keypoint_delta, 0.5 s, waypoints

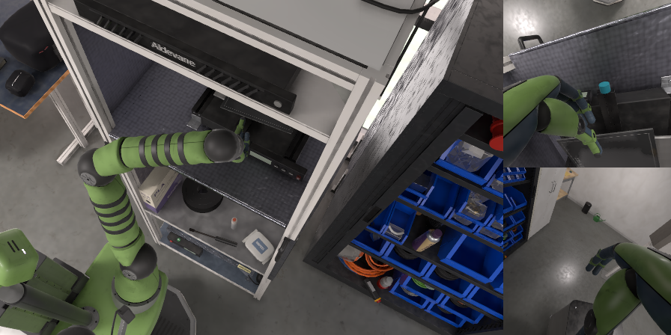R -114 911 -18, 0 100 0, 88 0 -47, 118, tips 15 -28 141, 23 110 144, 6 110 144. L 47 1020 623, 25 37 90, -16 -90 41, 33, tips 15 -17 147, 23 -64 144, 6 -65 144. Camera 1891, 6 90 44, 100 -7 0

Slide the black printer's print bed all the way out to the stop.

R501500500499500500499500500 L525545523514513492487506498t500500500i500500500m500500500
